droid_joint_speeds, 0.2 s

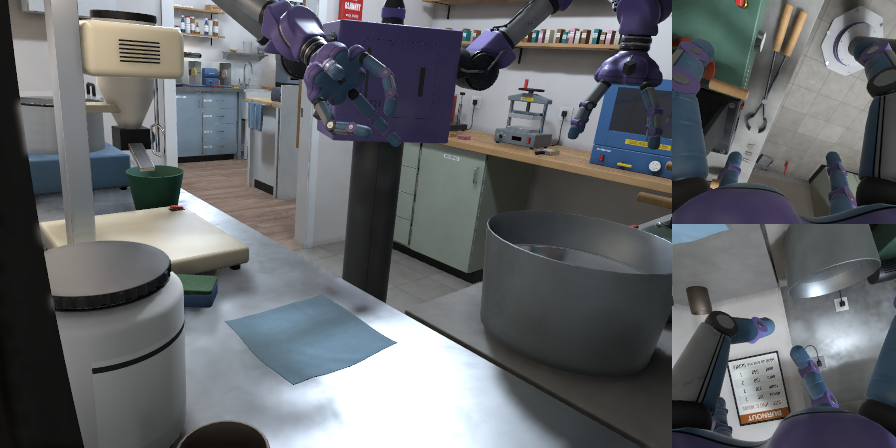R joints 0 124 142 46 -20 55, 546 -218 323, 76 40 -51, 15 66 74, 35, tips 0 -29 179, 146 0 157, 0 25 179, -146 0 157. L joints -1 137 118 -70 81 -93, 444 405 300, 0 0 -100, 0 -100 0, 195, tips 0 110 179, 110 0 179, 0 -110 179, -110 0 179. Camera 1398 -534 414, -91 27 -31, 27 96 7

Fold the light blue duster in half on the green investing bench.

[0.00, -1.29, 0.00, 0.59, -0.95, -0.73, 0.83, 0.000, -0.028, 0.001, 0.005, 0.000, 0.000, 0.000, -0.001, 0.001, -0.005, 0.000, 0.000, 0.00, 0.04, 0.01, 0.04, -0.02, 0.01, 0.00, 0.000, 0.000, 0.000, 0.000, 0.000, 0.000, 0.000, 0.000, 0.000, 0.000, 0.000, 0.000]
